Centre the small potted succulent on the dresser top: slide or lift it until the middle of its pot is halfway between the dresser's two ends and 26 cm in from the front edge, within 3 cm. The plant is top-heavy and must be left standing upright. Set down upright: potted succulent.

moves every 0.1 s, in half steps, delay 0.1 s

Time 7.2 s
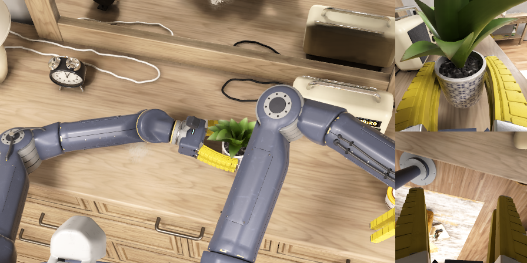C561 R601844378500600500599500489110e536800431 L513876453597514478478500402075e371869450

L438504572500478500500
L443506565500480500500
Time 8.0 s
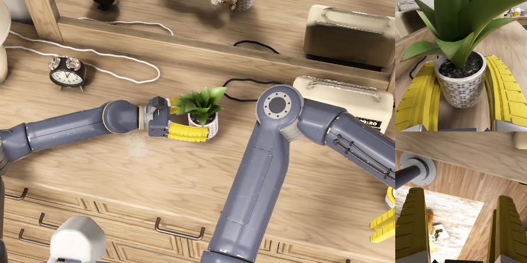C561 R601844377500600500599500489110e536800431 L492881478599514504504500400075e352869446

L497524504500498500500
L498516502
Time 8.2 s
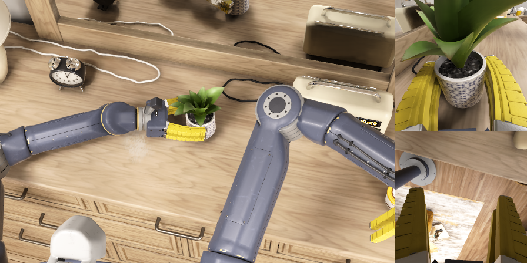C561 R601844378500600500599500489110e536800431 L491884479599514505505499400075e352872445

L500510500
hold
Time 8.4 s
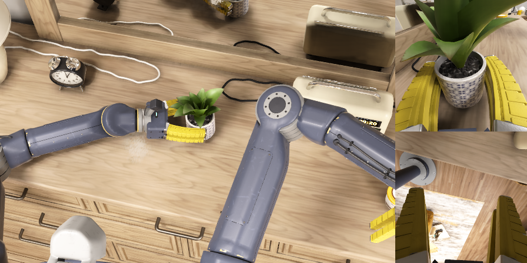C561 R601844378500600500599500489110e536800431 L491886479599514506506500400075e352874444

hold
L500500500500500500500
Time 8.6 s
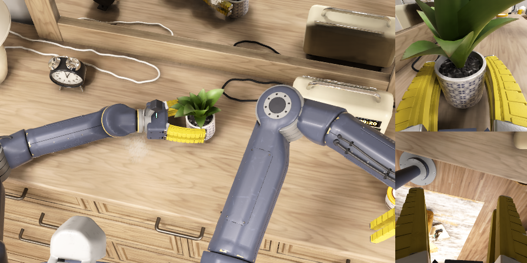C561 R601844377500600500599500489110e536800431 L491886479599514506506500400075e352874444

hold
hold
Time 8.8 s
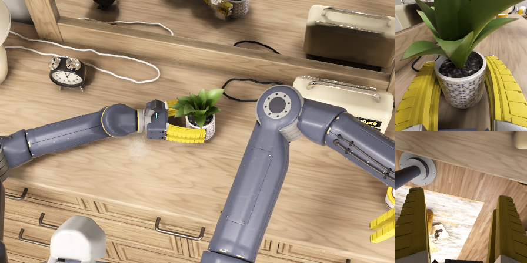C561 R601844377500600500599500489110e536800431 L491886479599514506506500400075e352874444

hold
hold
